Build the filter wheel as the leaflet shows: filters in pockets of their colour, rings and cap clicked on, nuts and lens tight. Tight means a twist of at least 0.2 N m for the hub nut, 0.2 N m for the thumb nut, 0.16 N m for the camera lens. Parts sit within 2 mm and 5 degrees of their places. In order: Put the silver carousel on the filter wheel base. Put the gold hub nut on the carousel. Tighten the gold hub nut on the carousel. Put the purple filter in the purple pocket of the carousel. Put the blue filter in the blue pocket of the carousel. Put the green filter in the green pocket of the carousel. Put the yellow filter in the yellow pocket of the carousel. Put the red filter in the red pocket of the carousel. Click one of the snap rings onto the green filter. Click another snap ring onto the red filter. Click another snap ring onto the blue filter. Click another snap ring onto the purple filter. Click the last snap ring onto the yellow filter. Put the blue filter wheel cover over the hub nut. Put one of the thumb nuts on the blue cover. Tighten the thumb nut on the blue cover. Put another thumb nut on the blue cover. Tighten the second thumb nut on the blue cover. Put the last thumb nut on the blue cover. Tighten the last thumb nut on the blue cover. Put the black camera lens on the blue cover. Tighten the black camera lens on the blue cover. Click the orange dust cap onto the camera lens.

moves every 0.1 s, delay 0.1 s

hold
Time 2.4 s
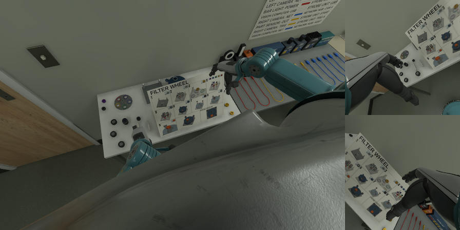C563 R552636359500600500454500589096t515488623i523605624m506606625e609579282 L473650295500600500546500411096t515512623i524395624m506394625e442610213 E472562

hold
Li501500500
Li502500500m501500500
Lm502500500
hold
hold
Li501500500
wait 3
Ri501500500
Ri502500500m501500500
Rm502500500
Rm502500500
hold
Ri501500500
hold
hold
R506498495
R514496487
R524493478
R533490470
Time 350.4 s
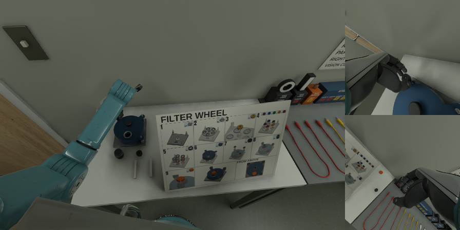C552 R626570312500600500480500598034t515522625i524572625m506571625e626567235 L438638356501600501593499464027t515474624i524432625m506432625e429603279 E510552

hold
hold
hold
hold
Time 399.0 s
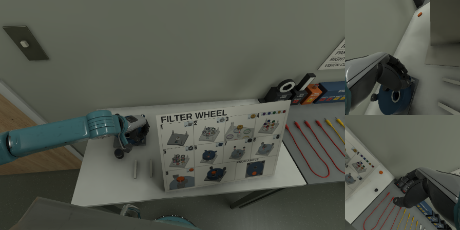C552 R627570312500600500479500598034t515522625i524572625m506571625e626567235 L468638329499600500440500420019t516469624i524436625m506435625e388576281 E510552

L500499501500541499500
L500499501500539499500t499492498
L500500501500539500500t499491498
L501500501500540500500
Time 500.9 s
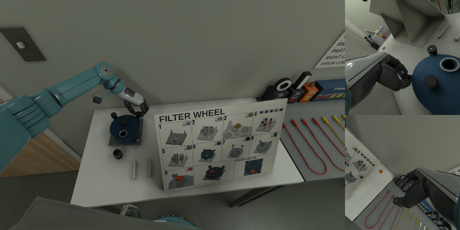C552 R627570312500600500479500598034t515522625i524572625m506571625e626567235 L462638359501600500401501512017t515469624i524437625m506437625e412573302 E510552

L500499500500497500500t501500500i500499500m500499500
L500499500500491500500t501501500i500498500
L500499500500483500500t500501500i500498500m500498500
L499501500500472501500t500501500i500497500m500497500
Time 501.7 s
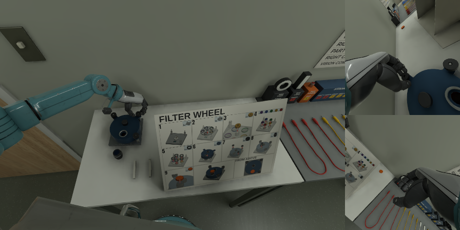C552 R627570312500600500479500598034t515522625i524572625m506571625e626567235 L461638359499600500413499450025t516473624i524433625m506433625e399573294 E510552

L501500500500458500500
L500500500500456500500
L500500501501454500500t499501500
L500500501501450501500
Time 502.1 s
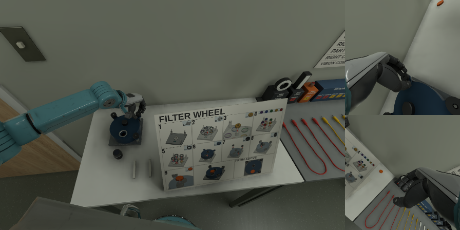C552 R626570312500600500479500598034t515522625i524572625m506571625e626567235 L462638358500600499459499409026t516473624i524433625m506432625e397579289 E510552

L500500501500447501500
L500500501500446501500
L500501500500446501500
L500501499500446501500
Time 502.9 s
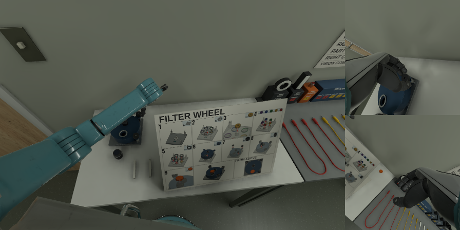C552 R627570312500600500480500598034t515522625i524572625m506571625e626567235 L462638359501600501590499456027t515474624i524433625m506432625e432593293 E510552

L500500499499492502500
L500500499
L501500499499500500500
L501501500499502500500t500496500i500504500m500504500
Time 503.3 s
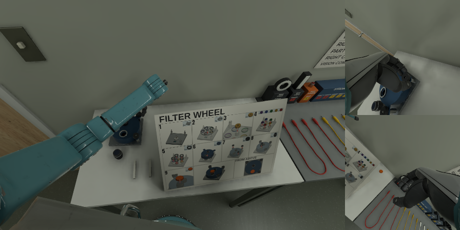C552 R627570312500600500479500598034t515522625i524572625m506571625e626567235 L462638359500600500595500469027t515474624i524433625m506432625e439592295 E510552

L500500500500505500500t500495500i500510500m500510500
L499500500500508500500i500505500m500505500
L500501500500509500500t500501500i499500500
L501501499500509500500t500495499i499501499m500500499
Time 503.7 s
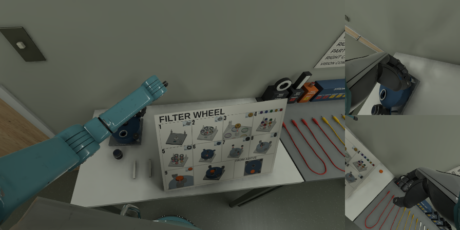C552 R627570312500600500479500598034t515522625i524572625m506571625e626567235 L462638359500600500592500461020t515472625i525437626m506437626e437592294 E510552

L501500499500509500500t501491498i499503499m500502499
L500500500500509499500t501487497i499506498m500504498
L500500500500509499500t501490497i499507498m500505498
L500500500500515500500t500489497i499508498m500506498
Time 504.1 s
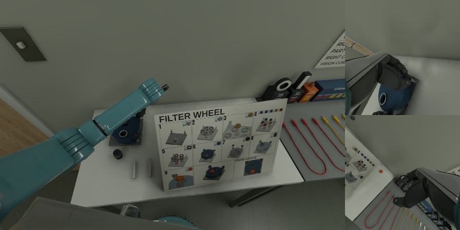C552 R627570312500600500479500598034t515522625i524572625m506571625e626567235 L462638358500600500586500449018t515470624i524437625m506437625e433593293 E510552

L500500501500532500500e467498494
L500500501500546500500
L499500500500551500500i499506498
L500501500499551499500
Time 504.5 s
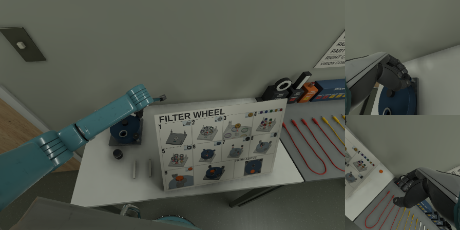C552 R627570312500600500479500598034t515522625i524572625m506571625e626568235 L462638359500600500550500414017t515470624i524438625m506438625e421592290 E510552

L500501500499552499500e455479494
L500500500500552499500
L500500500500552499500
L500501499499550499500
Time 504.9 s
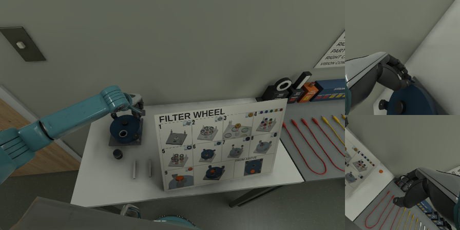C552 R627570312500600500479500598034t515522625i524572625m506571625e626568235 L462638358499600500476500403017t515470624i524437625m506438625e402584287 E510552

L500501499499545499500e487473512
L499501500500541499500
L499501500500539499500
L499500500500539500500
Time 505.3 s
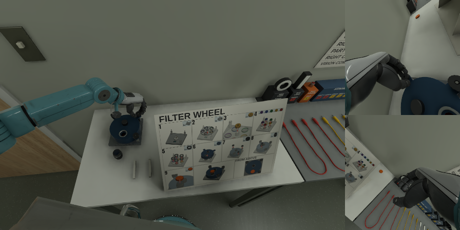C552 R626570312500600500479500598034t515522625i524572625m506571625e626567235 L462638358500600500422500437017t515469624i524437625m506437625e396574291 E510552

L500500501499541500500
L500501501499546500500
L500500500500546499500
L500499499501529499500
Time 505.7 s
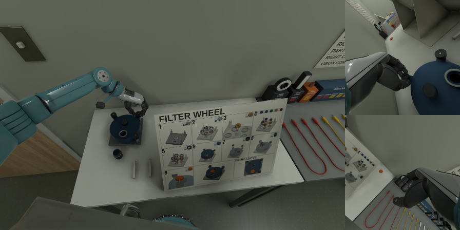C552 R626570312500600500480500598034t515522625i524572625m506571625e626567235 L462638359500600500400500495017t515469624i524437625m506437625e405573298 E510552

hold
hold
hold
L501500500499499501500t500492498i499504499m500504499
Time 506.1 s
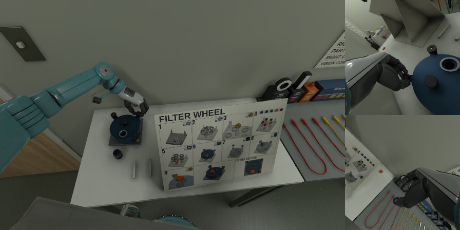C552 R627570312500600500479500598034t515522625i524572625m506571625e626567235 L462638359501600500401501512017t515469624i524437625m506437625e411573302 E510552

L500500500500496501500t500498500i500501500m500501500
L500500500500488500500t500501500i500499500m500499500
L500500500500479500500t500501500i500498500m500498500
L499500500500469501500t501501500i500498500m500498500
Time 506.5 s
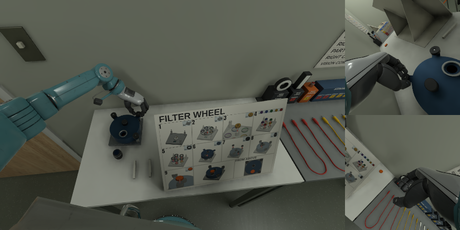C552 R627570312500600500479500598034t515522625i524572625m506571625e626567235 L462638359500600500400500500020t514471625i524436625m506436626e409573301 E510552

L499501500500460501500t501502500i500497500m500498500
L500500499500457500500t501503500i500497500m500497500
L501500499501459499500t500502500e483506482
L501500499501459499500i500499500
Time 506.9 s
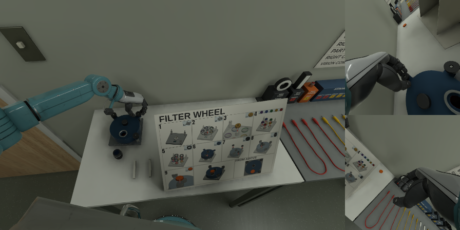C552 R627570312500600500479500598034t515522625i524572625m506571625e626567235 L461638358499600499416498446026t515473625i524433625m506433626e398573294 E510552

L501500500500457499500
L500499501501456500500
L500499501501453500500
L500499501501449500500
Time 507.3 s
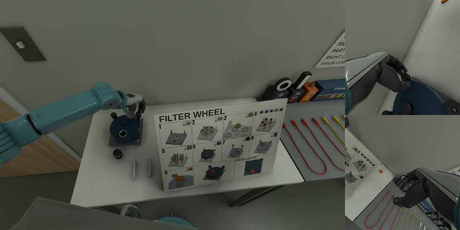C552 R626570312500600500479500598034t515522625i524572625m506571625e626567235 L462638358500600499464499407027t515474625i524432625m506432626e397579288 E510552

L500500501500447500500
L501501500500446501500
L500501500500446501500
L500500500500446501500
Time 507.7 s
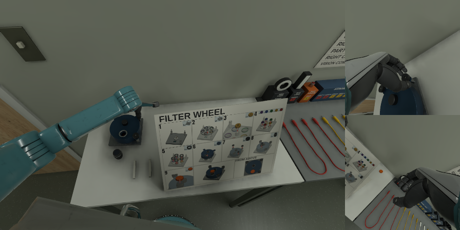C552 R626570312500600500480500598034t515522625i524572625m506571625e626567235 L462638359501600500539500408027t515474625i524432625m506432626e411590288 E510552

L500500500499447501500
L501500499499447501500
L502501498499460501500
L502501498499481502500
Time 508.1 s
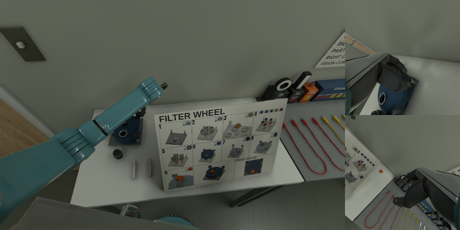C552 R626570312500600500480500598034t515522625i524572625m506571625e626567235 L462638359501600501592499461027t515474625i524432625m506432626e434593293 E510552

L500500499
hold
Lt500498500i500501500m500501500
L500500500499503500500t500494500i500505500m500506500
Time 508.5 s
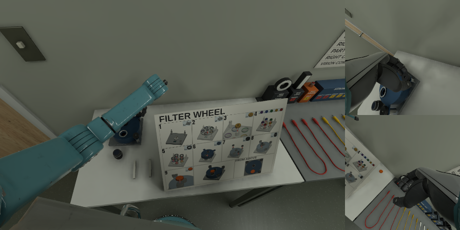C552 R627570312500600500479500598034t515522625i524572625m506571625e626567235 L462638358500600500595500469027t515474625i524432625m506432626e439592294 E510552

L500501500499507500500e491499500
L500501500500513500500t500495500i500505500m500506500
L499500500500521499500t500500499m500501500
L499501500500532499500t500494498i499502499m500503498
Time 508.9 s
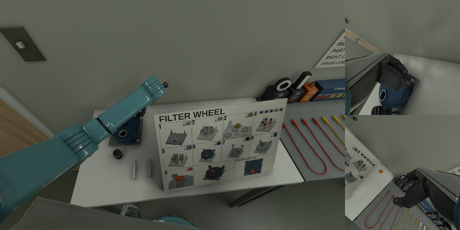C552 R627570312500600500479500598034t515522625i524572625m506571625e626567235 L462638358500600500590500456020t515471625i524436626m506437626e436592294 E510552

L500501500500543500500t500489497i499504499m500505498
L500501500500549500500t500485496i499505498m500506497e450494489
L499500500500551500500
L499500500500552499500t500487497
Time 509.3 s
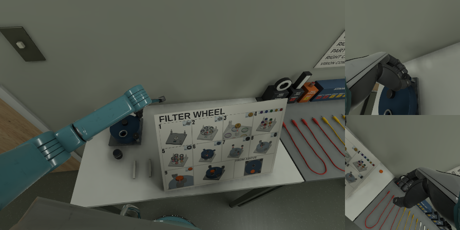C552 R627570312500600500479500598034t515522625i524572625m506571625e626567235 L462638359500600500546500411017t516470624i524437625m507438625e419592290 E510552

L500500500499552499500t500488497
L500500500499552499500
L500500500500552499500e471471503
L500500500500549499500
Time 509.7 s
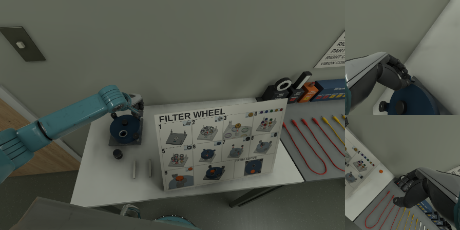C552 R627570312500600500479500598034t515522625i524572625m506571625e626567235 L462638358499600500471499404017t516469624i524437625m507437625e402584287 E510552

L500500500499544499500
L500500501499541499500
L499500501500539499500
L499500501500539499500
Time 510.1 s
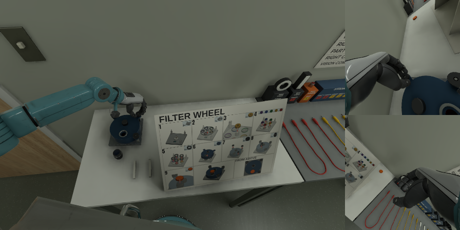C552 R627570312500600500479500598034t515522625i524572625m506571625e626567235 L462638358499600499419499441017t516469624i524437625m507437625e397575291 E510552

L500500501500542500500
L500500500500548500500
L501500500500542499500
L501499500500522499500t499489497
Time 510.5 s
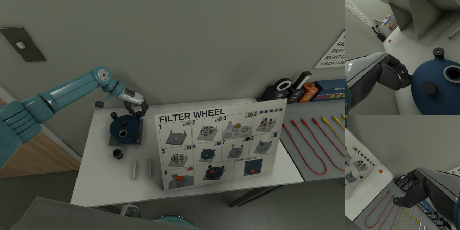C552 R626570312500600500480500598034t515522625i524572625m506571625e626567235 L461638359500600500400500501017t516469624i524436625m507437625e407574299 E510552

hold
hold
hold
L500500500500499500500t499494498i499503499m500503499
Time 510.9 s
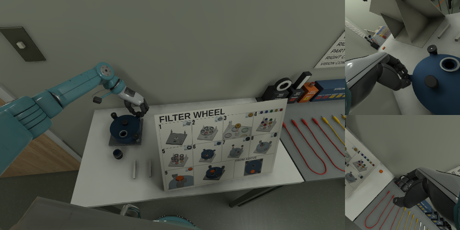C552 R627570312500600500479500598034t515522625i524572625m506571625e626567235 L462638359500600500401501512017t516469624i524437625m507437625e412574302 E510552

L500500500500496500500t500499500i500501500m500501500
L500500500500488500500t500501500i500499500m500499500
L500500500500480501500t500501500i500498500m500498500e479499489
L499500500500469501500t500501500i500497500m500497500
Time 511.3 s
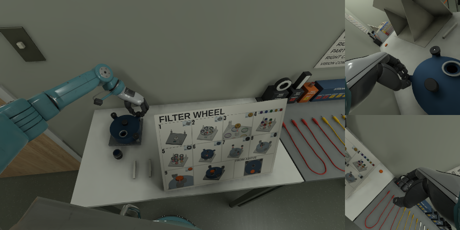C552 R627570312500600500479500598034t515522625i524572625m506571625e626567235 L462638359500600500400500500020t515471625i524436625m507436626e410574301 E510552

L499501500500460500500t501502500i500497500m500497500
L500500499501458500500t501503500i500497500m500497500
L500500498501459500500
L501500499500460499500t500502500i499500500e490507486
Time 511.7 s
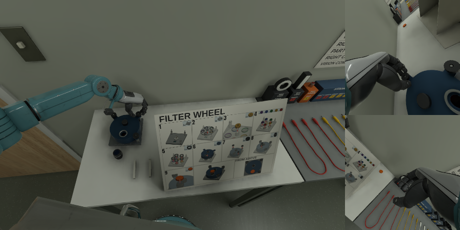C552 R627570312500600500479500598034t515522625i524572625m506571625e626567235 L461638359499600500415499447026t516473625i524432625m507432625e399573294 E510552

L501500500500460499500t499501500
L501500500500458500500
L500499501501455500500
L500499501501451500500
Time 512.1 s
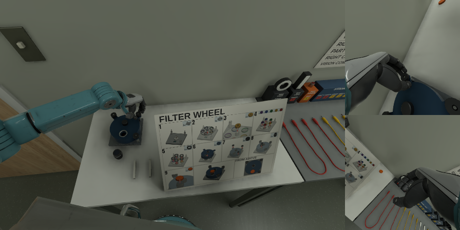C552 R627570312500600500479500598034t515522625i524572625m506571625e626567235 L462638358500600499461499408027t515475625i523433625m507432625e397578289 E510552

L500500501501447500500
L500501501500446501500
L500500500500446501500e547518511
L500500500499446501500
